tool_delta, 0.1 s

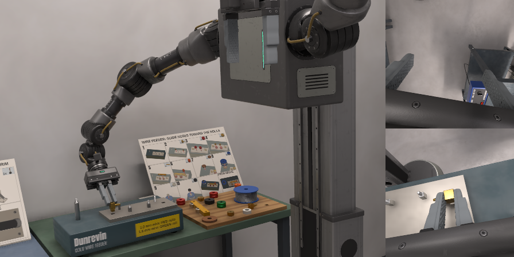R -302 519 1674, 37 67 -64, -87 0 -50, 15. L 93 31 859, 0 100 0, 41 0 -91, 110. Base. Camera 1417, -1 17 99, 100 5 0

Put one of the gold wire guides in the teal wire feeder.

R496501504500500500485 L500500500 B500500500
